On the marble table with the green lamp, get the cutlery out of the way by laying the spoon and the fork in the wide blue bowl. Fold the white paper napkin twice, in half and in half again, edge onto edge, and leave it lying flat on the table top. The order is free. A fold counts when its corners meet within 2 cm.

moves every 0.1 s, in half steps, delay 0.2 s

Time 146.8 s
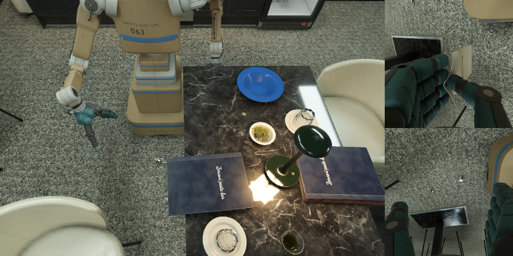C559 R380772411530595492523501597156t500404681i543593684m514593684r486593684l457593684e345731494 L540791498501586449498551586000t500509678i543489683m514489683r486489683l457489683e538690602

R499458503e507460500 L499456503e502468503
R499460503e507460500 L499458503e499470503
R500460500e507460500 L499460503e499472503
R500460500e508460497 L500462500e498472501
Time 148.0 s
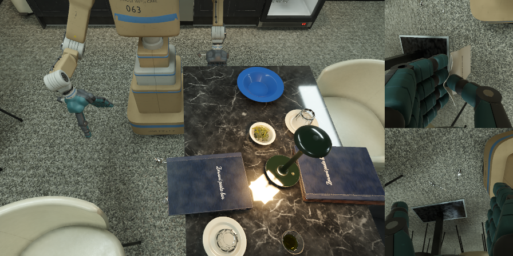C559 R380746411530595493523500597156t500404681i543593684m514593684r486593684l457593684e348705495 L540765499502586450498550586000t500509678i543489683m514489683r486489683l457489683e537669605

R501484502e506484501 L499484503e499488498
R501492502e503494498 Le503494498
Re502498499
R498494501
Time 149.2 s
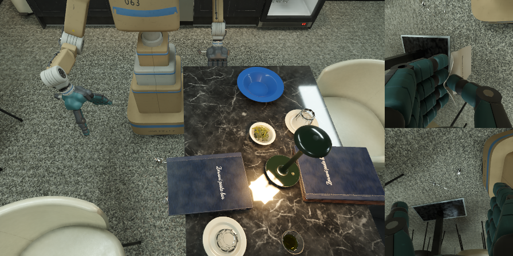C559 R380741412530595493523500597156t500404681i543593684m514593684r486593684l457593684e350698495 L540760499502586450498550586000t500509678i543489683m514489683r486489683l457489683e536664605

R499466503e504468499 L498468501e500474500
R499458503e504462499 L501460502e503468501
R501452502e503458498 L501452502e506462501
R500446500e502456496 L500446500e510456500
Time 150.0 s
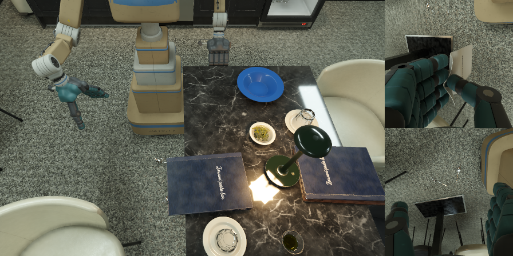C559 R380726411530595492523501597156t500404681i543593684m514593684r486593684l457593684e350684495 L540744499501586450498550586000t500509678i543489683m514489683r486489683l457489683e538650606

R498460501e504460499 L500460500e502466499
R500458500e504460499 L501458502e502464499
R500458500e504460499 L499460503e500464500
R499458503e504460499 L498460501e500466500
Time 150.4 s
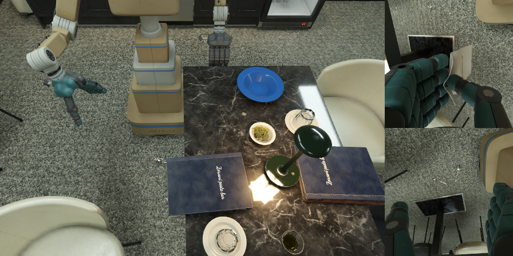C559 R380717411530595493523500597156t500404681i543593684m514593684r486593684l457593684e350675495 L540736499502586450498550586000t500509678i543489683m514489683r486489683l457489683e537643607

R499456503e502460499 L498458501e502464499
R498456501e502460499 L500456500e504462499
R498458501e503460498 L499458503e502462499
R498460501e504460499 L499460503e500464500
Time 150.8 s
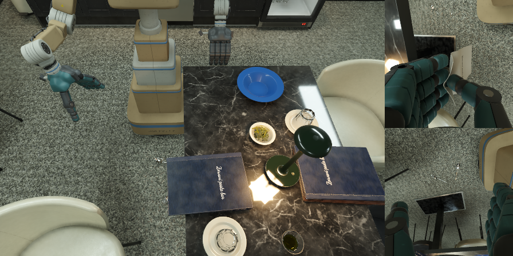C559 R380709411530595493523500597156t500404681i543593684m514593684r486593684l457593684e351667495 L540727499501586450498550586000t500509678i543489683m514489683r486489683l457489683e537635607

R499460503e504460499 L499460503e500464500
R499458503e504460499 L500460500e502464499
R499458503e504460499 L498460501e501464497
R500460500e503460498 L498458501e499464498
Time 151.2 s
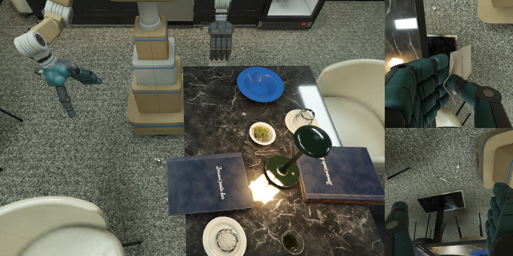C559 R380700411530595493523500597156t500404681i543593684m514593684r486593684l457593684e351658495 L540719499502586450498550586000t500509678i543489683m514489683r486489683l457489683e537626607

R500460500e503460498 L499458503e502464499
R499460503e503462498 L499460503e502464499
R499460503e503462501 L498462501e502466499
R499460503e503462498 L498462501e501466497
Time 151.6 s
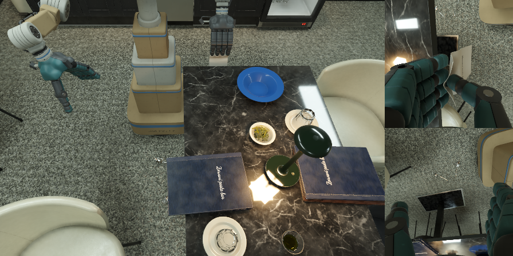C559 R380692411530595493523500597156t500404681i543593684m514593684r486593684l457593684e351650495 L540710499502586450498550586000t500509678i543489683m514489683r486489683l457489683e537618607

R499460503e503462498 L501462502e501466497
R498460501e503460498 L501460502e503462498
R500458500e503460498 L498458501e502462499
R501458502e503460498 L498458501e502462499
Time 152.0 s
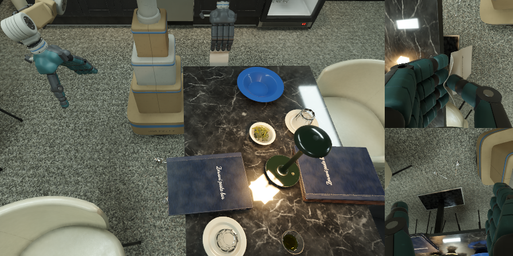C559 R380684411530595493523500597156t500404681i543593684m514593684r486593684l457593684e351641495 L540703499502586450498550586000t500509678i543489683m514489683r486489683l457489683e537610607

R499460503e503460498 L499460503e501464497
R499458503e502460499 L499458503e502462499
R499458503e502460499 L498458501e502464499
R499460503e503462498 L498460501e501464497
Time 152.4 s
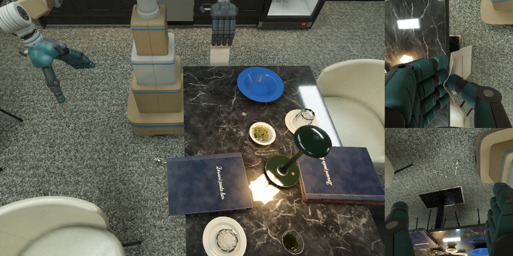C559 R380675411530595493523500597156t500404681i543593684m514593684r486593684l457593684e351633495 L540694499502586450498550586000t500509678i543489683m514489683r486489683l457489683e537602607

R498460501e503462498 L499462503e501464497
R498460501e503460498 L499460503e502464499
R499462503e504460499 L498462501e501466497
R499468503e506462501 L498470501e495470496
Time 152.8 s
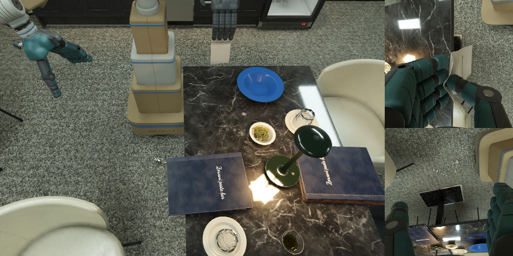C559 R380667411530595493523500597156t500404681i543593684m514593684r486593684l457593684e351625495 L540686499501586450498550586000t500509678i543489683m514489683r486489683l457489683e537594608

R499476503e506470501 L499478503e492478496
R499486503e504482499 L499486503500500500500e498488497
L500492500
hold
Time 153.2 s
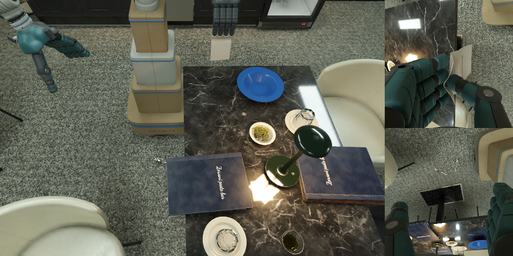C559 R380661411530595493523500597156t500404681i543593684m514593684r486593684l457593684e352617496 L540679499501586450498550586000t500509678i543489683m514489683r486489683l457489683e535587607

R500494500
hold
hold
hold
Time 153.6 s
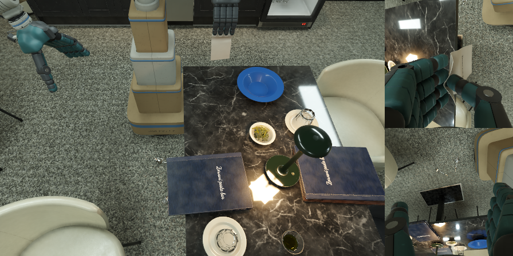C559 R380660411530595493523500597156t500404681i543593684m514593684r486593684l457593684e352616496 L540679499501587450498550587000t500509678i543489683m514489683r486489683l457489683e536586607

hold
hold
hold
hold
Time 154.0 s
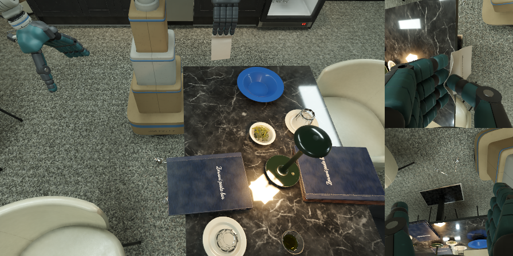C559 R380660411530595493523500597156t500404681i543593684m514593684r486593684l457593684e352616496 L540679499501587450498550587000t500509678i543489683m514489683r486489683l457489683e536586607

hold
hold
hold
L499498503
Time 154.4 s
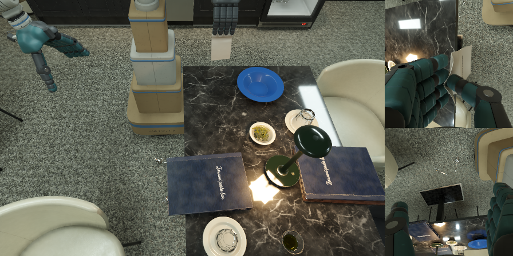C559 R380660411530595493523500597156t500404681i543593684m514593684r486593684l457593684e352616496 L540679499501587450498550587000t500509678i543489683m514489683r486489683l457489683e536586607

hold
hold
hold
hold
hold
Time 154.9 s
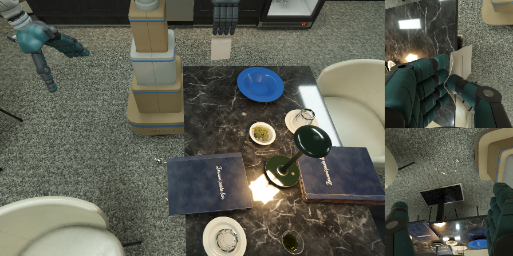C559 R380660411530595493523500597156t500404681i543593684m514593684r486593684l457593684e352616496 L540679499501587450498550587000t500509678i543489683m514489683r486489683l457489683e536586607

hold
hold
hold
hold
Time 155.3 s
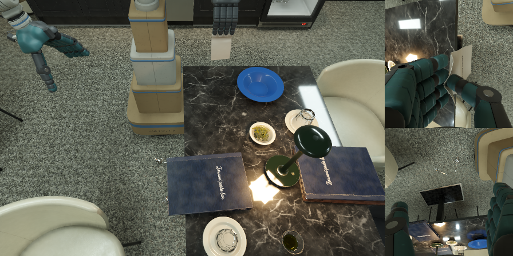C559 R380660411530595493523500597156t500404681i543593684m514593684r486593684l457593684e352616496 L540679499501587450498550587000t500509678i543489683m514489683r486489683l457489683e536586607

hold
hold
hold
hold
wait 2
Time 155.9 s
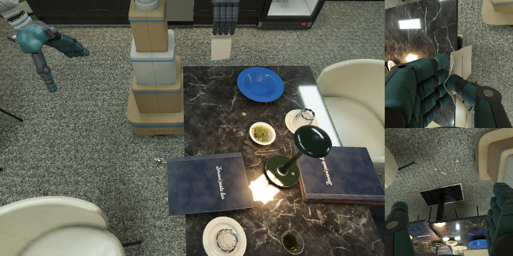C559 R380660411530595493523500597156t500404681i543593684m514593684r486593684l457593684e352616496 L540679499501587450498550587000t500509678i543489683m514489683r486489683l457489683e536586607

hold
hold
hold
hold
hold
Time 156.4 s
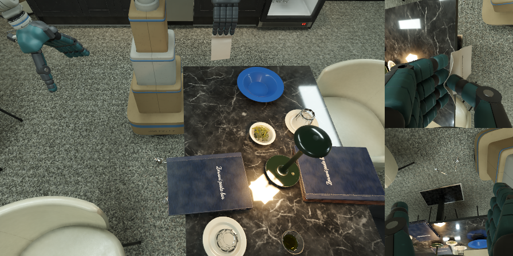C559 R380660411530595493523500597156t500404681i543593684m514593684r486593684l457593684e352616496 L540679499501587450498550587000t500509678i543489683m514489683r486489683l457489683e536586607

hold
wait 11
L495486489501500502500
L489474474503500501500
L483460451507500500500
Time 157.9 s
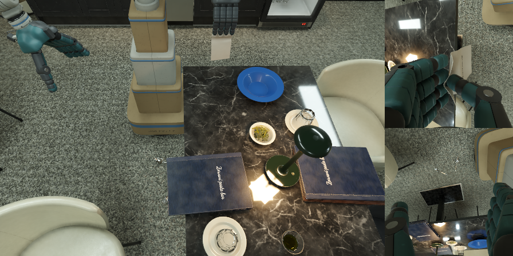C559 R380660411530595493523500597156t500404681i543593684m514593684r486593684l457593684e352616496 L540679499501587450498550587000t500509678i543489683m514489683r486489683l457489683e536586607

L478454430508498502500
R499498503 L477462411507500500500
L478478401504500499500
L479490396
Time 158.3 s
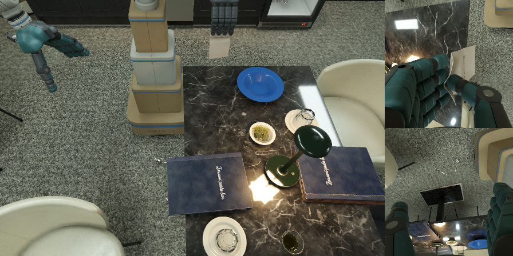C559 R380660411530595493523500597156t500404681i543593684m514593684r486593684l457593684e352616496 L536671486501589454497546589000t500509678i543489683m514489683r486489683l457489683e539593600

L479496396503500501500
L477500397
L479500396
L479498396500500500500
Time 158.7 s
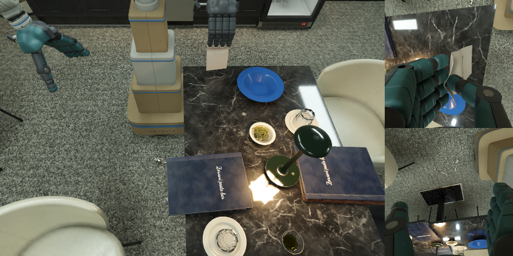C559 R380660411530595492523500597156t500404681i543593684m514593684r486593684l457593684e352617496 L531669463501590456497544590000t500509678i543489683m514489683r486489683l457489683e535613579

L479500400
L481512420503500501500
L485528447
L492542491497500499500
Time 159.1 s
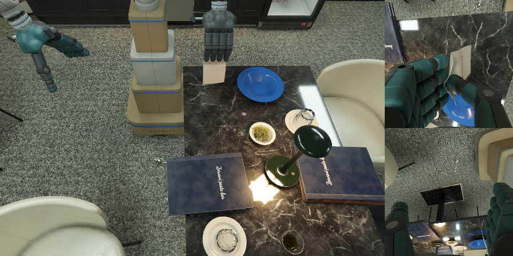C559 R380660411530595492523500597156t500404681i543593684m514593684r486593684l457593684e352617496 L527670441501590457497543590000t500510678i543489683m514489683r486489683l457489683e528625554

L496552532494500499500
L498558560490500500500
L498558572487500499500
L498558574486500500500
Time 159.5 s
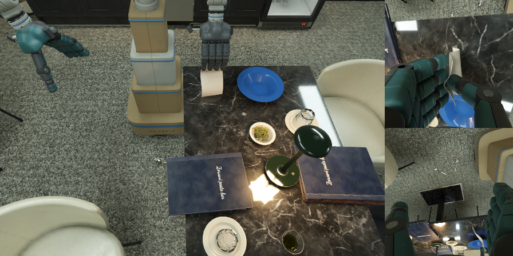C559 R380660411530595492523500597156t500404681i543593684m514593684r486593684l457593684e351617497 L525681440501590457497543590000t500510678i543489683m514489683r486489683l457489683e522627550

L497558573486500500500
L498554572487500499500
L498550572489500498500
L498544567490500500500
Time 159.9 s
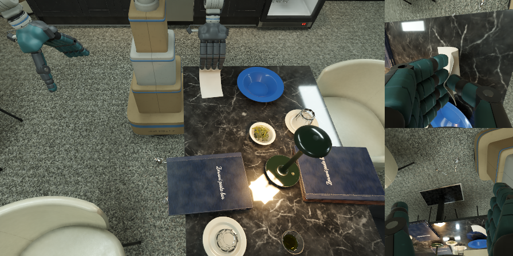C559 R380660412530595493523500597156t500404681i543593684m514593684r486593684l457593684e352617496 L524694455501586448498552585000t500510678i543489683m514489683r486489683l457489683e514623569

L498540564491500501500
L498538564493500500500
L497536563493500500500
L497534556493500500500
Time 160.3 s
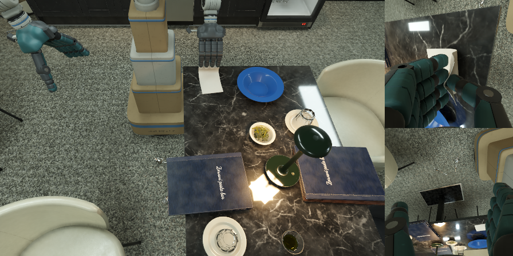C559 R380660412530595493523500597156t500404681i543593684m514593684r486593684l457593684e352616496 L524704469501582442498558582000t500509678i543489683m514489683r486489683l457489683e508618581

L499532547493500500500
L501528536
L500526529496500501500
L500524524
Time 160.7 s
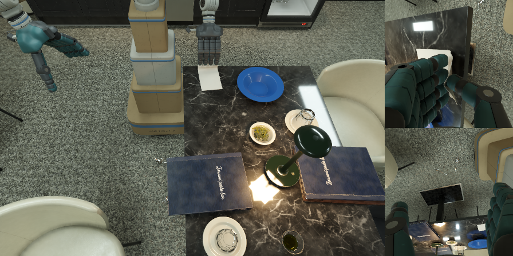C559 R380660411530595493523500597156t500404681i543593684m514593684r486593684l457593684e352616496 L523711480502578438498562578000t500509678i543489683m514489683r486489683l457489683e505614588

L500522522497500499500
L501510512
hold
L501498502
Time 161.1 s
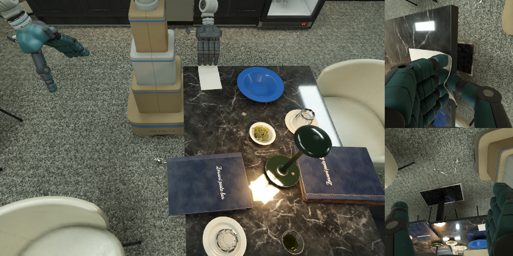C559 R380660411530595493523500597156t500404681i543593684m514593684r486593684l457593684e352616496 L524717484502577436498564577000t500509678i543489683m514489683r486489683l457489683e505613588

hold
hold
L498498501504500502500
L499500498508500502500
L501500497516500501500
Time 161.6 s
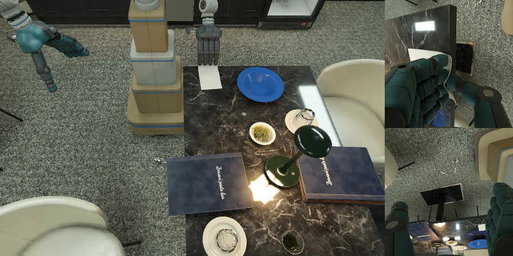C559 R380660411530595493523500597156t500404681i543593684m514593684r486593684l457593684e352616496 L524717484502577436498564577000t500509678i543489683m514489683r486489683l457489683e505613588

L501500497523500501500
L501498494527500501500
L501496494530500501500
L504494495529500500500
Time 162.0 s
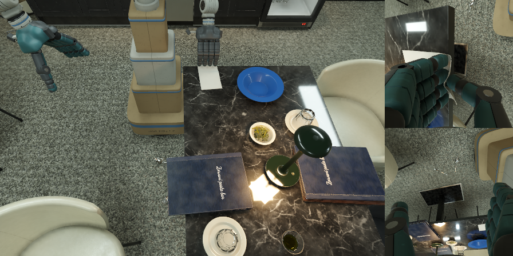C559 R380660411530595493523500597156t500404681i543593684m514593684r486593684l457593684e352616496 L523717484501583445498555583000t500510678i543489683m514489683r486489683l457489683e506614586

L502494496526500499500t500496498
L501494497520500501500
L502494499513500501500
hold
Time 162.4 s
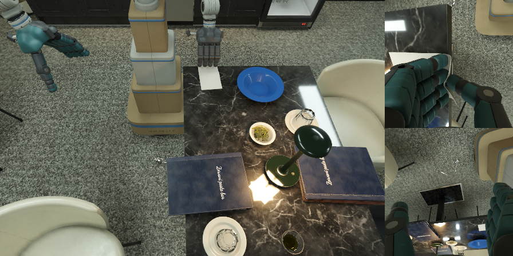C559 R380660411530595493523500597156t500404681i543593684m514593684r486593684l457593684e352616496 L523717483501593464497536593000t500510678i543489683m514489683r486489683l457489683e508618580

L500496500
L498490501496500501500
L500480500488500501500
L501464502480500499500
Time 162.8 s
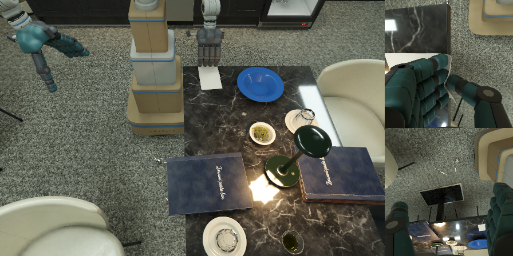C559 R380660411530595493523500597156t500404681i543593684m514593684r486593684l457593684e352617496 L524716483501595469497531595000t500510678i543489683m514489683r486489683l457489683e509619578

L500450500474500498500
L501434497477500499500
L503424493483500500500
L502420489487500499500
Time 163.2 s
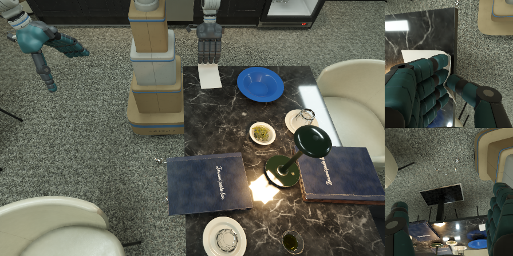C559 R380660411530595493523500597156t500404681i543593684m514593684r486593684l457593684e352616496 L523709482501590457497543590000t500510678i543489683m514489683r486489683l457489683e507615585

L501420487491500501500
L502422482498500501500
L502424479506500501500
L503426476507500500500
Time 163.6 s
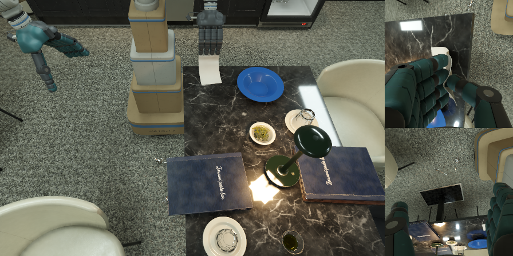C559 R380660411530595493523500597156t500404681i543593684m514593684r486593684l457593684e352616496 L524692480501586448497552586000t500510677i543489683m514489683r486489683l457489683e506611592

L504430478507500500500
L502442482507500500500
L501460487506500501500
L501478494503500501500
